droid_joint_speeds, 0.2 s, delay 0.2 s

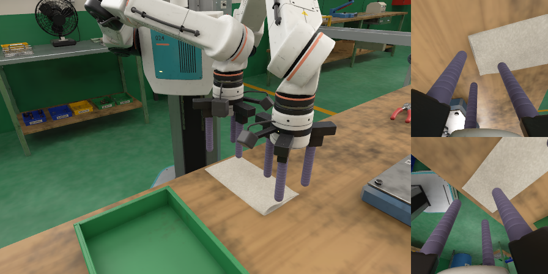R joints 116 -18 63 59 103 91 84, 565 247 870, 0 0 -100, 70 71 0, 70. L joints 137 13 -3 78 9 -69 -32, 690 374 867, 0 0 -100, -70 -71 0, 70. Torso joints 591. Camera 1143 314 1198, -87 -18 -46, -19 98 -3

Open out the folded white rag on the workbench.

[-0.13, 0.01, -0.05, 0.05, -0.05, -0.14, 0.09, 0.40, -0.12, 0.00, 0.01, 0.02, -0.05, 0.17, -0.05, 0.40, 0.000]
